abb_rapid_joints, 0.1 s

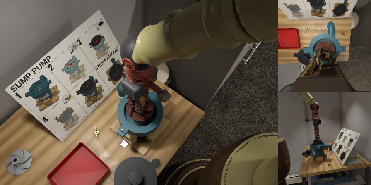R joints -20 1 34 107 0 37 5, 459 155 226, 0 0 -100, 26 -97 0, 24. Torso joints 259. Camera 208 336 942, 36 -25 -90, -59 -81 -1
MoveAbsJ [-19.9,1.3,34.4,107.3,-0.2,36.9,5.2], vmax, fine, tool0;
g_MoveTo 23.5;
Set_torso [258.9];

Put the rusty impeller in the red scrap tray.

MoveAbsJ [-21.4,1.0,33.6,106.8,-0.2,38.5,6.8], vmax, fine, tool0;
g_MoveTo 10.3;
